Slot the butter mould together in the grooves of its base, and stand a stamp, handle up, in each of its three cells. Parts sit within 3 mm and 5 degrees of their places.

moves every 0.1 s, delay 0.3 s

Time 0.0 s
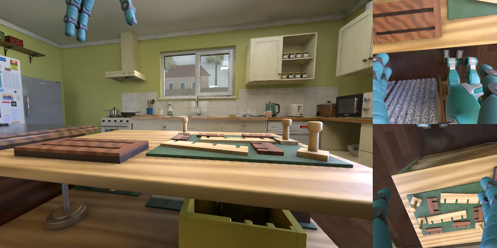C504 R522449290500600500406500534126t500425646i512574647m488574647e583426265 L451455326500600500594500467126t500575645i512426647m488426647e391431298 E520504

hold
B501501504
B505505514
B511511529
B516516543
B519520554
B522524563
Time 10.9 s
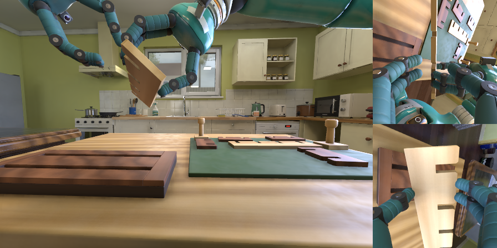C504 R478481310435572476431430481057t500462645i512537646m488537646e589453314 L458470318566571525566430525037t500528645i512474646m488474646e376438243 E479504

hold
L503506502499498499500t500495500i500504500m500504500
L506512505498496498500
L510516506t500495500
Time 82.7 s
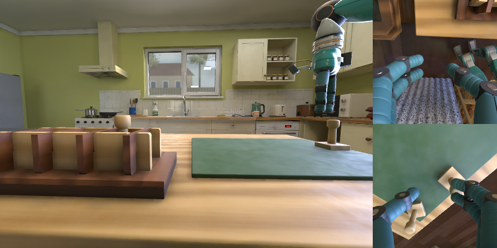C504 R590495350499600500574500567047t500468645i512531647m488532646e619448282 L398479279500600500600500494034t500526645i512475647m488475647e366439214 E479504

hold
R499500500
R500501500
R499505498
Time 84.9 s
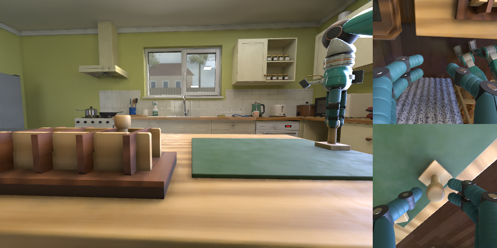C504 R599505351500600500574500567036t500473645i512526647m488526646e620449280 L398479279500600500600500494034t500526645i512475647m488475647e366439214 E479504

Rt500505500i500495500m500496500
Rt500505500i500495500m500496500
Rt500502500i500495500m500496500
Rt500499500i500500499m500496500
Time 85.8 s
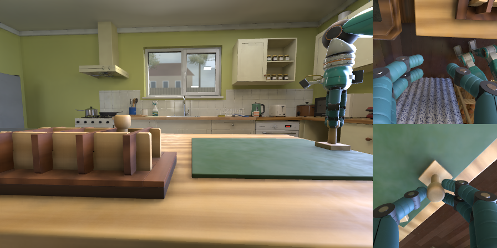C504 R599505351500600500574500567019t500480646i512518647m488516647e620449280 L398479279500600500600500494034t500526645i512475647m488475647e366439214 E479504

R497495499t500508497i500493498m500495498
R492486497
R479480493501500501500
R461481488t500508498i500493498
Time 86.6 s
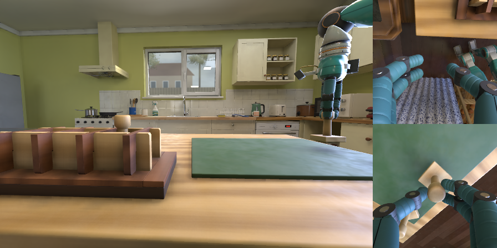C504 R589498348499600501574500567017t500483645i512517647m488517646e620448280 L398479279500600500600500494034t500526645i512475647m488475647e366439214 E479504

R441485483501500502500t500511496i500490496m500493498
R440487483501500502500t500509497i500491497m500494499
R439488483501500503500t500507497i500492497m500496499e477493527
R441489484502500503500
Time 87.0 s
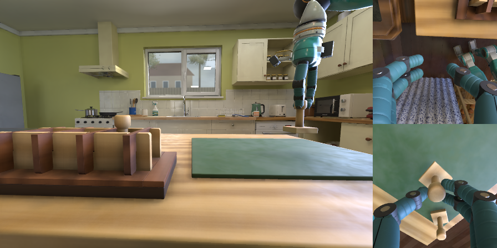C504 R564491341497600504574499567016t500483646i512517647m488517646e616447286 L398479279500600500600500494034t500526645i512475647m488475647e366439214 E479504

R442489484502500502500t500508497m500495498
R442489484501500502500t500509497
R442489484501500502500
R444488484502500502500t500508498m500496499e458487524
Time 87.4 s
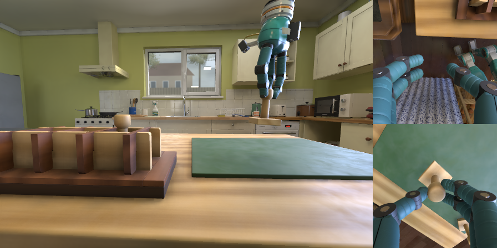C504 R538486334494600507574499567016t500483645i512517647m488517646e606445297 L398479279500600500600500494034t500526645i512475647m488475647e366439214 E479504

R443488483502500503500e456485520
R441489483502500503500
R440491483502499502500t500508497
R440491484502499502500
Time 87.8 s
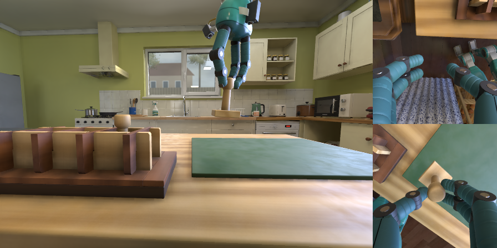C504 R513481327493599509574499567016t500483646i512517647m488516646e589440309 L398479279500600500600500494034t500526645i512475647m488475647e366439214 E479504

R440492484502500502500
R440494483502500503500e444488502
R440497484502500503500e444490498
R439500484502500502500t500508497i500491497e444494495
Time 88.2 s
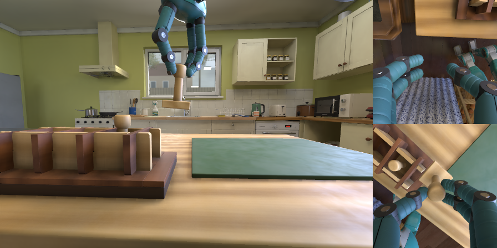C504 R488477320490599512574499568016t500483646i512517647m488517646e567435316 L398479279500600500600500494034t500526645i512475647m488475647e366439214 E479504

R449510486502500502500t500510496i500490496m500494498e452500495
R467524490t500511496i500489496m500493498e471508499
R484526495e488509502
R495514499e496506502
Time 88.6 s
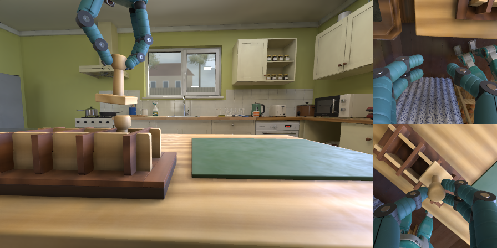C504 R465475314487598514574500567016t500483646i512517647m488517646e541431316 L398479279499600500600501494034t500526645i512475647m488475647e366439214 E479504

hold
Rt500507497i500492497m500496499
hold
R501502500500500501500
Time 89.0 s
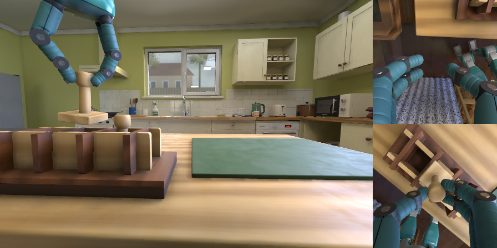C504 R452483310486598516574500567016t500483646i512517647m488516646e533434316 L398479279500600500600500494034t500526645i512475647m488475647e366439214 E479504

R501505499501500502500
R501506499
R501506500501500501500
R502505498
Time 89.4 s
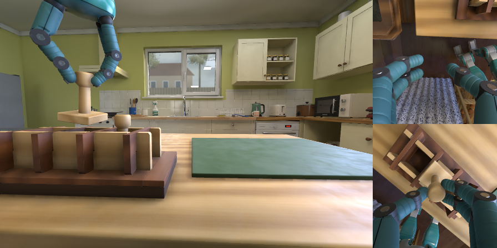C504 R452483310485598516574500567016t500483646i512517647m488516646e533434316 L398479279500600500600500494034t500526645i512475647m488475647e366439214 E479504

R505503494
R505502495498500499500
R502503499496500497500
R497506503494500494500
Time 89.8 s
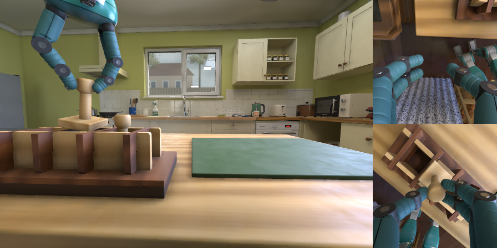C504 R453486309484597517574500567016t500483646i512517647m488516646e535435317 L398479279500600500600500494034t500526645i512475647m488475647e366439214 E479504

R494510505493500493500
R493515507493500493500
R494519507493500494500
R495521506495500495500
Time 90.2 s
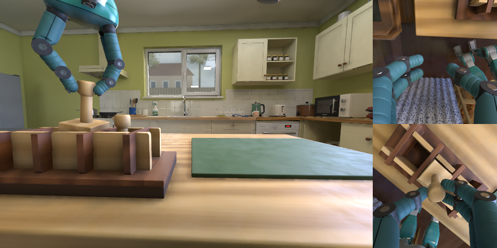C504 R453488309488598512574501567016t500483646i512517646m488516646e533436317 L398479279500600500600500494034t500526645i512475647m488475647e366439214 E479504

R497521504
R498517501
R500511500
R500506500
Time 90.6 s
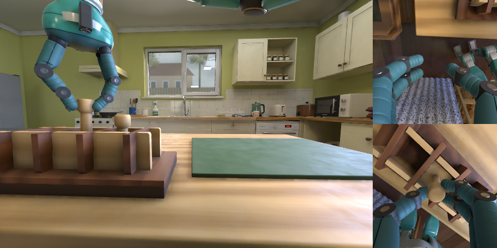C504 R451495311497600503574500567016t500483646i512517646m488516646e527442318 L398479279500600500600500494034t500526645i512475647m488475647e366439214 E479504

hold
hold
hold
Rt500504499i500496499m500498500
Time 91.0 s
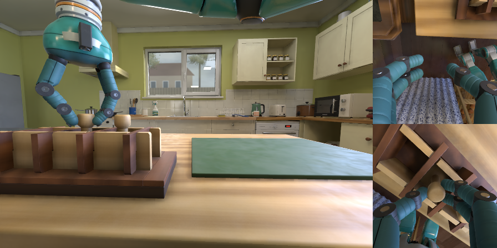C504 R451501312497600503574500567016t500483646i512517646m488516646e526445319 L398479279500600500600500494034t500526645i512475647m488475647e366439214 E479504

R500499500t500499500i500499500m500499500
R500498500t500498500i500502500m500502500
R500495500t500497500i500503500m500503500
R503480500t500497500i500504500m500504500e505488497
R510466500500501500500t500493500i500508500m500508500e510481496
R530468501500504500500t500488500i500512500m500512500e529483501
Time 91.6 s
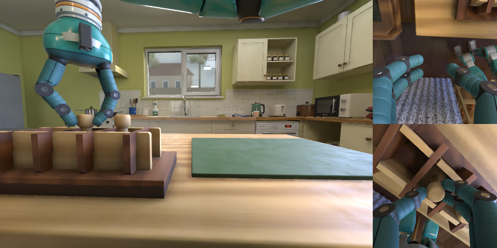C504 R451500312497600503574500567018t500481646i512517647m488517647e526445319 L398479279500600500600500494034t500526645i512475647m488475647e366439214 E479504

R551482503499506500500m500511500e549490506
R562492504499507500500e560493505
R564497504499508500500
R564500502499508499500
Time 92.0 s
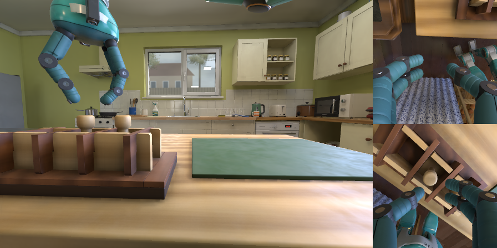C504 R457490312497600503576500565034t500474646i512525647m488524647e532439318 L398479279500600500600500494034t500526645i512475647m488475647e366439214 E479504

R564502502499508499500
R563502502499507499500
R562503502499507499500
R561504502499508499500
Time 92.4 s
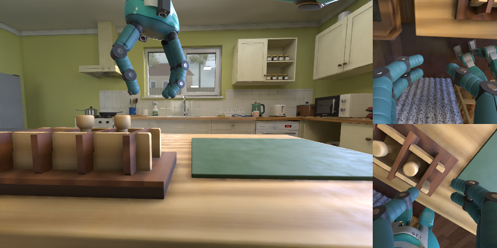C504 R483488313497600502582501557047t500467646i512531647m488531647e559438319 L398479279500600500600500494034t500526645i512475647m488475647e366439214 E479504

R561505502499508499500
R561504501500507499500
R562503500500507499500
R563504500499508499500
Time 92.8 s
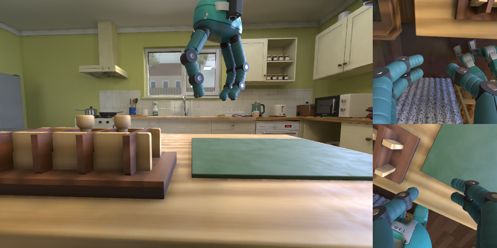C504 R510489314497600502588502547047t500467646i512531647m488532647e586441312 L398479279500600500600500494034t500526645i512475647m488475647e366439214 E479504

R563504500499508499500
R562503499499507499500
R562502499500507499500e532510446
R562504500500508499500
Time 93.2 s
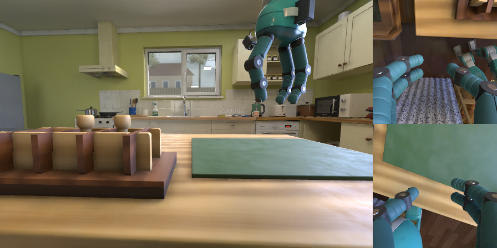C504 R537491314498600501593501537047t500467646i512531647m488532647e609445294 L398479279500600500600500494034t500526645i512475647m488475647e366439214 E479504

R561505501500508499500
R562506501499507499500
R562507501499507499500e510509458
R554510502500507499500e506508467
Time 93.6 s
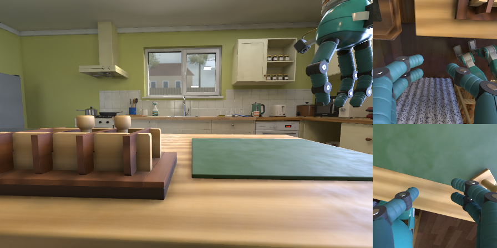C504 R564492314498600501597501526047t500467646i512531647m488532647e624449270 L398479279500600500600500494034t500526645i512475647m488475647e366439214 E479504

R542512502500505499500e503505477
R524509502
R508503501500501499500
hold
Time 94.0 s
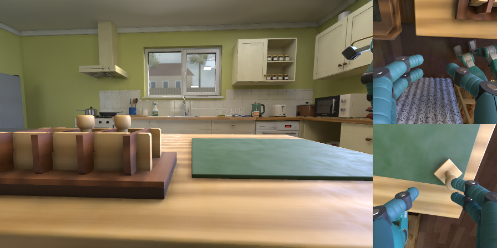C504 R589495314499600500599501515047t500467646i512531647m488532647e628453252 L398479279500600500600500494034t500526645i512475647m488475647e366439214 E479504

hold
R498505500
R497510499501501499500
R498512499
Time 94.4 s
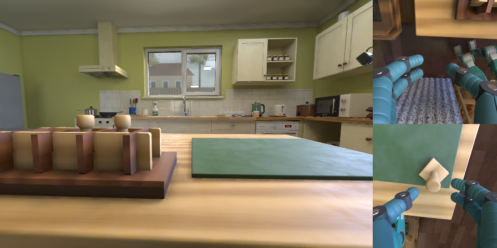C504 R596498315499600500599501513047t500467646i512531647m488532647e629453249 L398479279500600500600500494034t500526645i512475647m488475647e366439214 E479504

R499511500
R500509500
R500508500
R500507500
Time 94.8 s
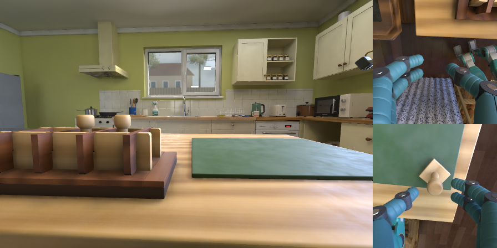C504 R595501314501600501599499512047t500467646i512531647m488532647e629453248 L398479279500600500600500494034t500526645i512475647m488475647e366439214 E479504

R499505500
hold
R500501500
hold
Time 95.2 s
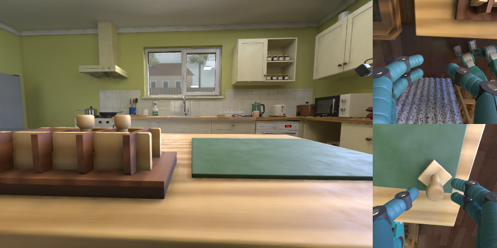C504 R595505315501600501599499512047t500467646i512531647m488532647e629453248 L398479279500600500600500494034t500526645i512475647m488475647e366439214 E479504

hold
Rt500505500i500496500m500495500
Rt500506500i500495500
Rt500506500i500495500m500495500
Rt500506500i500495500m500495500
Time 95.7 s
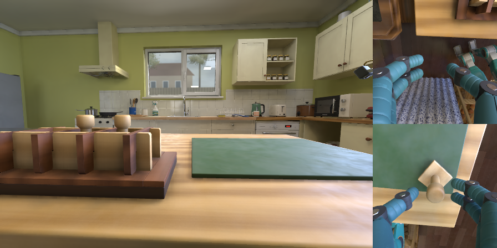C504 R595505315500600501599499512047t500467646i512531647m488532647e629453248 L398479279500600500600500494034t500526645i512475647m488475647e366439214 E479504

Rt500506500i500495500m500495500
Rt500506500i500495500m500495500
Rt500506500i500495500m500495500
Rt500506500i500495500m500495500
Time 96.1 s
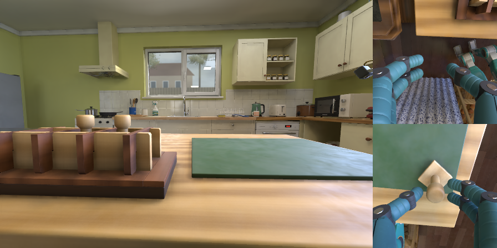C504 R595505315500600501599499512033t500475646i512525647m488525647e629453248 L398479279500600500600500494034t500526645i512475647m488475647e366439214 E479504

Rt500506500i500495500m500495500
Rt500506500i500495500m500494500
Rt500501500i500499500m500494500
Rt500505498i500497499m500497499
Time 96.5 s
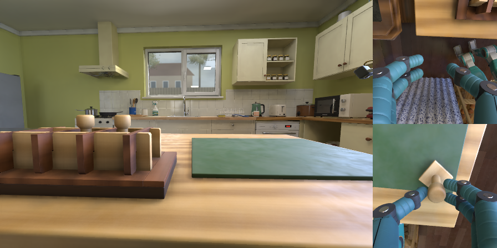C504 R595505315500600501599499512021t500482646i512520647m488520647e629453248 L398479279500600500600500494034t500526645i512475647m488475647e366439214 E479504

Rt500509495i500494497m500495497
Rt500513494i500491496m500492496
Rt500512495i500491497
R499498500
R494490499
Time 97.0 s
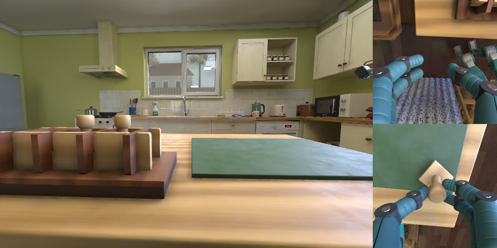C504 R595505315500600501599499512017t500484646i512518647m488518647e629453248 L398479279500600500600500494034t500526645i512475647m488475647e366439214 E479504

R484482499500498501500
R464480499501496501500e499500520
R447482499502494501500e496498532
R440484499502493501500e493494539
